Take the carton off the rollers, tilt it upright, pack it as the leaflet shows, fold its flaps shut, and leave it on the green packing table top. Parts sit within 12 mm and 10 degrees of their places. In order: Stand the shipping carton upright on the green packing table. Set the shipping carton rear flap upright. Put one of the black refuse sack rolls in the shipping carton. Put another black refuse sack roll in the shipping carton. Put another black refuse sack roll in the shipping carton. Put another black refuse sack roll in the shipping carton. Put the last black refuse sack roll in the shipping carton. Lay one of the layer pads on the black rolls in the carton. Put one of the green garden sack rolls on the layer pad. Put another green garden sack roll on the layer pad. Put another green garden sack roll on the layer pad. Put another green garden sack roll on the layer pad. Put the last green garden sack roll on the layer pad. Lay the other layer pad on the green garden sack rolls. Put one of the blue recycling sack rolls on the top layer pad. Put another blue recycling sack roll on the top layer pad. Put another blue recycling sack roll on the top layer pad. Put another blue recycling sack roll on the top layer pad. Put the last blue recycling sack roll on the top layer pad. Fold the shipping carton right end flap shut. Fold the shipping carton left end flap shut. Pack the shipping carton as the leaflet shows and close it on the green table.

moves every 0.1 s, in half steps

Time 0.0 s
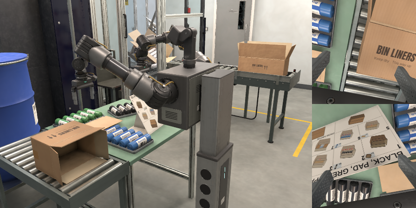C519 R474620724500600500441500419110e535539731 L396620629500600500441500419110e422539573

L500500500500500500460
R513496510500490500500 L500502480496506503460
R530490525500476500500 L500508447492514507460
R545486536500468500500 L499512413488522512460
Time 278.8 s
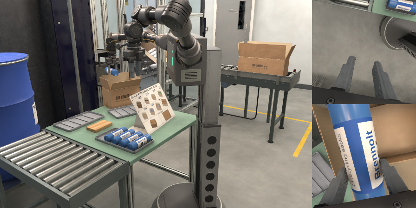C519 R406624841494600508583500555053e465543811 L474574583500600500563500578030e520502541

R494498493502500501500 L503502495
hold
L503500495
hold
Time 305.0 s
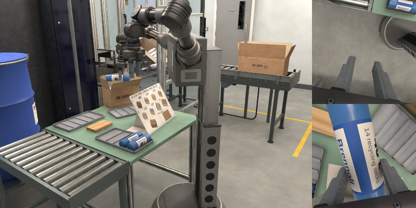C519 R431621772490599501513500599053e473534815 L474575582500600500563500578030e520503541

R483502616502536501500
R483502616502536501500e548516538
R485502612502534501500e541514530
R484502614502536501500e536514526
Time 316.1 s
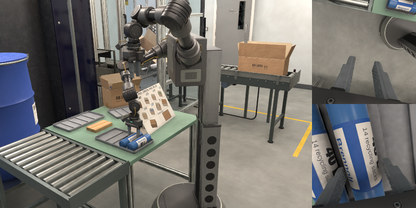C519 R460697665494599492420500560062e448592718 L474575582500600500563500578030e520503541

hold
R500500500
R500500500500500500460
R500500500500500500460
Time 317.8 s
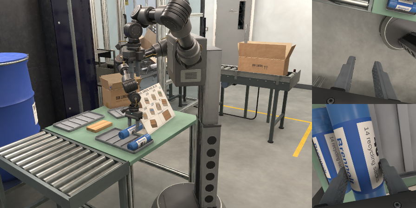C519 R460682665494599491420500560053e444582719 L474575582500600500563500578030e520503541

R500380500e479408501
R499380502e485412504
R498382504e488410507
R497382512500504500500e489406515
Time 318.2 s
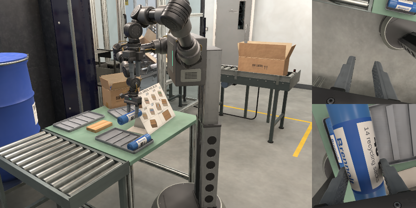C519 R460655665494599491420500560053e440564720 L474575582500600500563500578030e520503540

R495384524500506500500e493400525
R492390540500512500500e498384537
R488396554501516498500e502386552
R484406568501520498500
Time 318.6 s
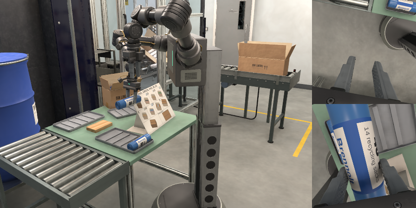C519 R458633674493599492426500567053e440542728 L474575582500600500563500578030e520503541

R477414578501522498500
R468432591500528500500
R461450599500532500500
R455468605500534500500e516460611
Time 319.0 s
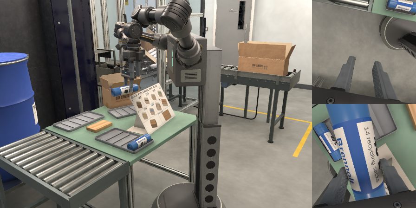C519 R452621692491599493441500581053e441530748 L474575582500600500563500578030e520503541

R456482609501532498500e524462608
R457492610501532498500e526478609
R457496610500532500500e528498610
R458498613502532501500e532506612
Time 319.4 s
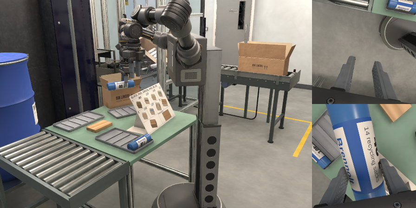C519 R443619714491599495460500592053e446526770 L474575582500600500563500578030e520503540

R463500613502532501500e537510605
R470502616500532500500e546510605
R478502618499532502500
R489502618502532501500
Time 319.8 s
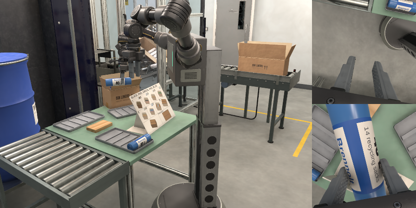C519 R437620738490599497482501598053e455528792 L474575582500600500563500578030e520503540

R499502616502532501500
R502504618502534501500
R506504620500534500500
R508504621500534500500e579524581
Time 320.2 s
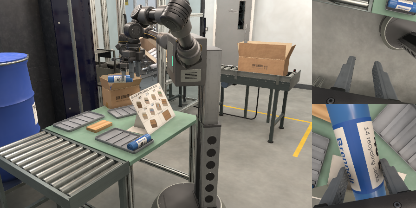C519 R438620762490599500505501600053e469533811 L474575582500600500563500578030e520503540

R507504618502534501500e577522571
R501502617502534501500e573524561
R495502615502534501500e569526552
R488504616500534500500e562526542
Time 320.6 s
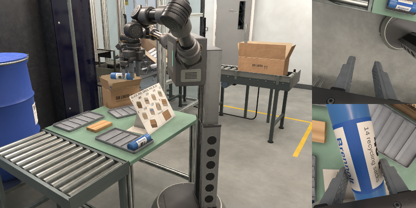C519 R438621786490599503529500596053e484538824 L474575582500600500563500578030e520503540

R485504617502534501500
R482502620502534501500
R483502618502534501500
R483502618502534501500
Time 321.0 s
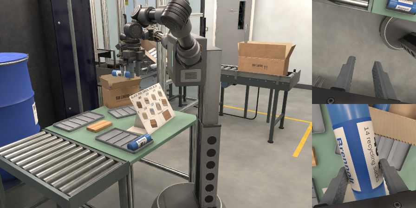C519 R435622810491600504551501586053e494544830 L474574582500600500563500578030e520503541

R483504618502534501500
R481504617502534501500e505502503
R481502617502536501500e495496497
R481500617504534502500e485492493
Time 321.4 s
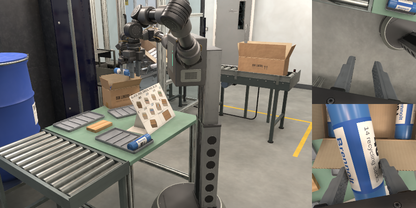C519 R432623834493600506571501571053e496545831 L474574582500600500563500578030e520503541

R483502613502534501500e476496489
R481500606502530501500
R485500590503526499500
R488498554504516502500
